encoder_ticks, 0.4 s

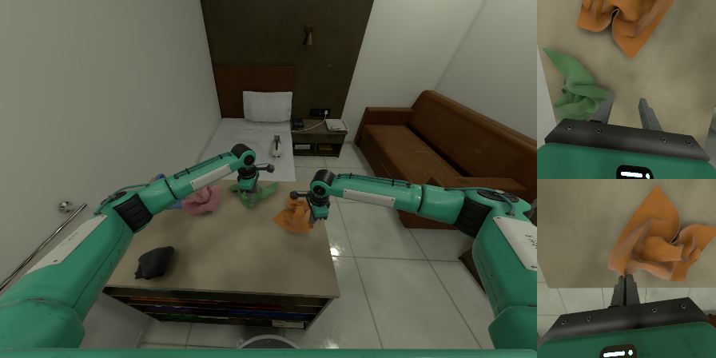R joints 74 39 -94 99 75 -78 -36, 572 -181 902, 0 0 -100, 99 13 0, 2. L joints 67 21 -72 78 72 -89 -50, 660 63 948, -2 -13 -99, -97 22 -1, 46. Torso joints 723. Base. Head 0 42. Camera 140 -1 1520, 74 0 -67, 0 -100 0
2889,2497,981,3178,2900,1158,1641,2,2808,2286,1230,2939,2867,1038,1482,46,723,0,0,2048,2049,2526

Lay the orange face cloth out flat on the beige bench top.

2889,2498,981,3178,2899,1158,1640,0,2813,2222,1183,2886,2839,1046,1344,46,723,0,0,2048,2050,2526
